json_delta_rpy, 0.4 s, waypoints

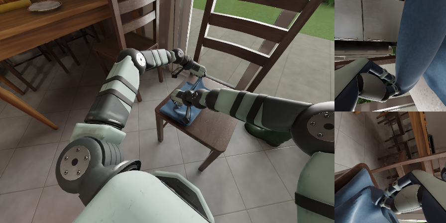R 461 239 557, 32 13 -94, 1 99 14, 0, tips 13 29 105, 18 41 105, 3 40 106, -11 38 103. L 696 234 560, 57 -8 -82, -5 99 -13, 0, tips 12 -32 104, 18 -44 106, 3 -43 105, -11 -38 102. Camera 112 45 1050, 46 34 -82, 59 -81 0

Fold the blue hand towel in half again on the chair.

{"right": {"position": {"x": -1.8, "y": 43.5, "z": -48.2}, "rotation": {"roll": 2.1, "pitch": -1.4, "yaw": -0.3}, "thumb": {"thumb_x": 4.7, "thumb_y": 39.9, "thumb_z": -23.5}, "index": {"index_x": -4.7, "index_y": -23.5, "index_z": -14.2}, "middle": {"middle_x": 1.8, "middle_y": -12.9, "middle_z": -7.6}, "ring": {"ring_x": 0.0, "ring_y": 0.3, "ring_z": 0.0}}, "left": {"position": {"x": 0.7, "y": 44.4, "z": -47.4}, "rotation": {"roll": -3.0, "pitch": 0.4, "yaw": -0.1}, "thumb": {"thumb_x": 6.7, "thumb_y": -37.3, "thumb_z": -23.2}, "index": {"index_x": -2.3, "index_y": 24.9, "index_z": -13.1}, "middle": {"middle_x": 1.5, "middle_y": 12.0, "middle_z": -6.8}, "ring": {"ring_x": 0.0, "ring_y": -0.1, "ring_z": 0.0}}}
